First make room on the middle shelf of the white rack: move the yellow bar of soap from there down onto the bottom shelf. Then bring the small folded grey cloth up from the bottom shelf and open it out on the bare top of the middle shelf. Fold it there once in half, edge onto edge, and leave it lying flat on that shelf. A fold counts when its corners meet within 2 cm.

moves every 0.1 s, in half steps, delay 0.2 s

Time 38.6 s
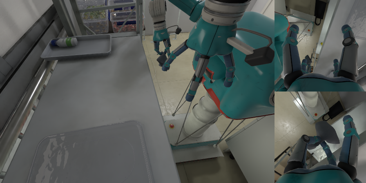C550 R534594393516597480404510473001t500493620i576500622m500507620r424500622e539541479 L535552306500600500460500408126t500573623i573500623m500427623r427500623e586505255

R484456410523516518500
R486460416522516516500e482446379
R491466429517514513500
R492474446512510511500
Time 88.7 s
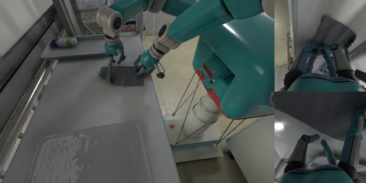C550 R472595378491597521404486523009t500488624i594500611m500511623r410500614e523542424 L501596360448585512467494406009t500511623i510500623m500489623r490500623e562506308

R467496471507484521500
R467498471505486520500 Li509500503
R467498471505488520500
R470498472505488520500
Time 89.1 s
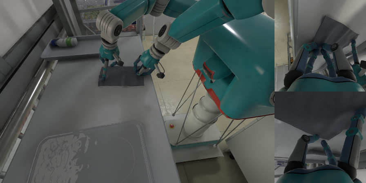C550 R463595371472593523405469510009t500488624i594500611m500511623r410500614e524543416 L500596360448585512467494406009t500511623i510500623m500489623r490500623e562506308

R471496470503488520500
R471492472502488518500t500495500m500505500e508502474
R478472480495490510500t500489500m500511500e508490487
R491456486485494501500 L500504500
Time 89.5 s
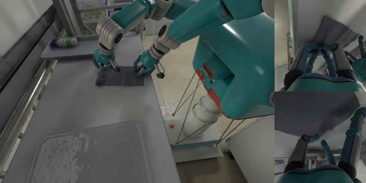C550 R456594365458588522410457501014t500486624i594500611m500513623r410500614e525545410 L500596360448585512467494406009t500511623i510500623m500489623r490500623e562507308

R511456496479502488500
R530462500478506478500 Li510500504
R542464499478506474500
R546466499478508472500
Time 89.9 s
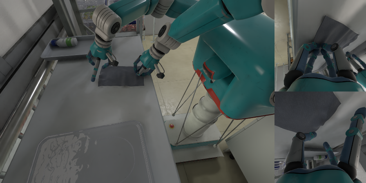C550 R459586364466593510407465507031t500478624i594500611m500522623r410500614e525541412 L500596360448585512467494406009t500511623i510500623m500489623r490500623e562507308

R547468501477508470500
R545470502478508472500
R540474501479508475500
R534478499482506479500 Li511500504
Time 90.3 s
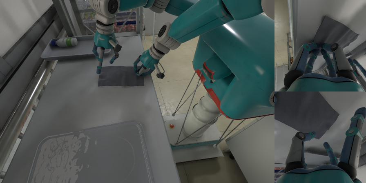C550 R469579363487599495402488516031t500477624i594500610m500522623r410500614e525539419 L500596360448585512467494406009t500511623i510500623m500489623r490500623e562507308

R525482500488504483500
R517488501492502488500 Li511500505
hold
R503496501
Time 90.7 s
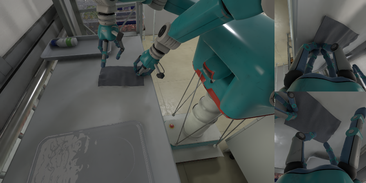C550 R475576363499599485402502520031t500477624i594500610m500522623r410500614e524539423 L500596360448585512467494406009t500511623i510500623m500489623r490500623e562507308

hold
Li512500504
L504498499
L511476496
L519452487499500496500t500505500i516500503m500495500r495500500
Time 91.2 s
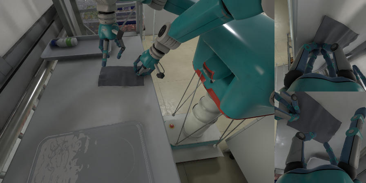C550 R475576363500599485402503520031t500477624i594500610m500522623r410500614e524539423 L501596360448585512467494406009t500511623i511500624m500489623r490500623e563506308

L529438467497502492500t500513500i516500499m500487500r486500500
R504500499 L538438445495502485500t500520500i514500497m500479500r479500500
R509512495504494501500 L544438430495502479500t500524499i517500497m500474500r474500500
R512524492511486501500 L546440423494502477500t500526499i521500498m500472500r472500500
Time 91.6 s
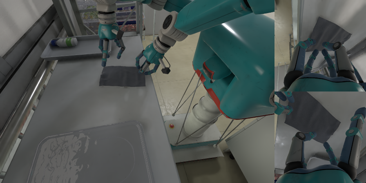C550 R475576363500599485402503520031t500477624i594500610m500522623r410500614e524539423 L507585353454588511466494406031t500523624i529500625m500478623r479500623e567502295

R517532488515480501500e501506478 L549440420494504477500t500527500i524500499m500472500r471500500
R518536485515478501500e501508477 L549438420492504477500t500525500i527500500m500472500r471500500
R519536487513480502500e499510484 L549440420492502477500t500525500i526500500m500474500r473500500
R516540490511484501500e498512488 L547440421492502475500i517500499r483500499
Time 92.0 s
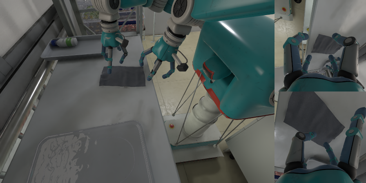C550 R478583361500600494400501507031t500477624i594500610m500522623r410500614e524540419 L517573335470595508463496407098t500556624i556500624m500445624r445500624e573501275

R511540494507490502500e495516497 L547440421494502475500t500509499
R509538495503494501500e492518503 L545440421494502477500
R506534498500496500500e493516504 L543444426493502479500t500500499
R504528501 L538450438494502481500t500499500e516516461
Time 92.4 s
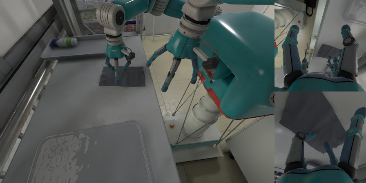C550 R481592359500600500400500498031t500477624i594500610m500522623r410500614e523543418 L528560318488599504461499408126t500573623i572500623m500428623r428500623e582503261

R504514501 L530462452495500485500e507516470
L520474466496500489500
L511484483
hold
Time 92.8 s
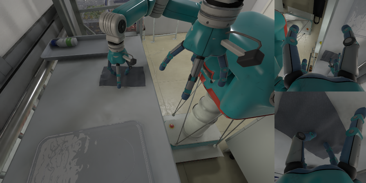C550 R481596359500600500400500497031t500477624i594500610m500522623r410500614e522545419 L534552307499600500461500408126t500572623i572500623m500428623r428500623e585505255

R500498500
hold
hold
R504492501
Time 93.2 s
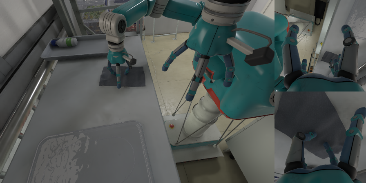C550 R481596359500600500400500497031t500477624i594500610m500522623r410500614e522545419 L535552306500600500461500408126t500572623i572500623m500428623r428500623e585505255

R506490500
R508492499
R510496499
R508500497
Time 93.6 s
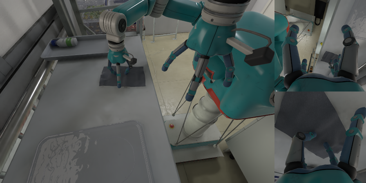C550 R482595359500600500400500497031t500477624i594500610m500522623r410500614e523544419 L535552306500600500461500408126t500572623i572500623m500428623r428500623e585505255

R506504498
hold
hold
hold
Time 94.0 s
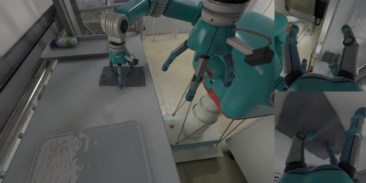C550 R483596359500600500400500497031t500477624i594500610m500522623r410500614e522545420 L535552306500600500461500408126t500572623i572500623m500428623r428500623e585505255

R503498501
R504502501
R506504500
R504504501
R502504499
